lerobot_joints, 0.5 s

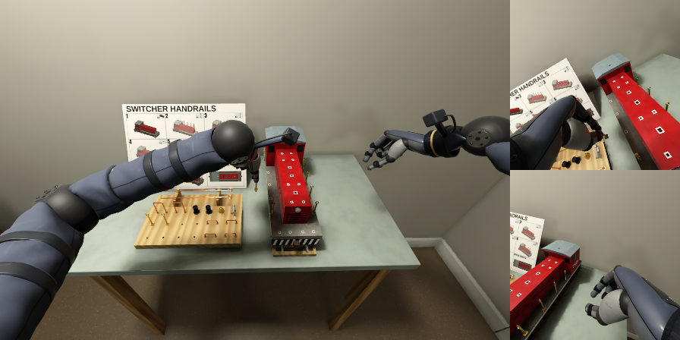R joints 72 75 -67 100 -87 47 -149, 580 -321 1013, 8 50 -86, 100 0 9, 4, tips 15 32 125, 16 60 125, 6 43 74, -10 40 66, -21 39 59. L joints 74 19 -69 105 40 -93 80, 560 -12 987, 6 -17 -98, -100 -7 -5, 0, tips 15 -38 125, 17 -50 125, 7 -44 67, -10 -42 59, -22 -40 53. Torso joints 653. Base. Camera 135 -2 1373, 76 -2 -65, -2 -100 0
{"right_j1.pos": 72.3, "right_j2.pos": 74.7, "right_j3.pos": -66.7, "right_j4.pos": 100.1, "right_j5.pos": -86.6, "right_j6.pos": 46.8, "right_j7.pos": -148.9, "right_grip.pos": 5, "right_thumb_x.pos": 15.4, "right_thumb_y.pos": 32.5, "right_thumb_z.pos": 124.9, "right_index_x.pos": 15.8, "right_index_y.pos": 60.4, "right_index_z.pos": 125.4, "right_middle_x.pos": 6.5, "right_middle_y.pos": 43.3, "right_middle_z.pos": 74.2, "right_ring_x.pos": -9.6, "right_ring_y.pos": 39.8, "right_ring_z.pos": 66.4, "right_little_x.pos": -21.0, "right_little_y.pos": 39.4, "right_little_z.pos": 59.4, "left_j1.pos": 74.4, "left_j2.pos": 19.3, "left_j3.pos": -68.9, "left_j4.pos": 104.9, "left_j5.pos": 40.5, "left_j6.pos": -93.4, "left_j7.pos": 80.2, "left_grip.pos": 0, "left_thumb_x.pos": 15.2, "left_thumb_y.pos": -38.4, "left_thumb_z.pos": 124.8, "left_index_x.pos": 16.8, "left_index_y.pos": -49.8, "left_index_z.pos": 125.1, "left_middle_x.pos": 6.6, "left_middle_y.pos": -43.7, "left_middle_z.pos": 66.6, "left_ring_x.pos": -10.1, "left_ring_y.pos": -41.5, "left_ring_z.pos": 58.6, "left_little_x.pos": -21.8, "left_little_y.pos": -40.5, "left_little_z.pos": 53.1, "t1.pos": 653.3, "forward.pos": 0.0, "left.pos": 0.0, "turn_left.pos": 0.0}

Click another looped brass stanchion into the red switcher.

{"right_j1.pos": 72.1, "right_j2.pos": 74.7, "right_j3.pos": -66.8, "right_j4.pos": 100.2, "right_j5.pos": -86.7, "right_j6.pos": 46.6, "right_j7.pos": -148.9, "right_grip.pos": 5, "right_thumb_x.pos": 15.5, "right_thumb_y.pos": 32.2, "right_thumb_z.pos": 124.1, "right_index_x.pos": 15.3, "right_index_y.pos": 60.0, "right_index_z.pos": 125.3, "right_middle_x.pos": 6.4, "right_middle_y.pos": 43.5, "right_middle_z.pos": 73.7, "right_ring_x.pos": -9.6, "right_ring_y.pos": 39.7, "right_ring_z.pos": 66.5, "right_little_x.pos": -20.8, "right_little_y.pos": 39.4, "right_little_z.pos": 59.5, "left_j1.pos": 74.9, "left_j2.pos": 12.2, "left_j3.pos": -71.3, "left_j4.pos": 97.6, "left_j5.pos": 37.9, "left_j6.pos": -91.7, "left_j7.pos": 81.4, "left_grip.pos": 0, "left_thumb_x.pos": 16.8, "left_thumb_y.pos": -46.4, "left_thumb_z.pos": 122.4, "left_index_x.pos": 17.1, "left_index_y.pos": -46.8, "left_index_z.pos": 124.1, "left_middle_x.pos": 6.5, "left_middle_y.pos": -43.7, "left_middle_z.pos": 66.5, "left_ring_x.pos": -10.2, "left_ring_y.pos": -40.8, "left_ring_z.pos": 59.1, "left_little_x.pos": -21.5, "left_little_y.pos": -40.4, "left_little_z.pos": 53.0, "t1.pos": 655.3, "forward.pos": 0.0, "left.pos": 0.0, "turn_left.pos": 0.0}
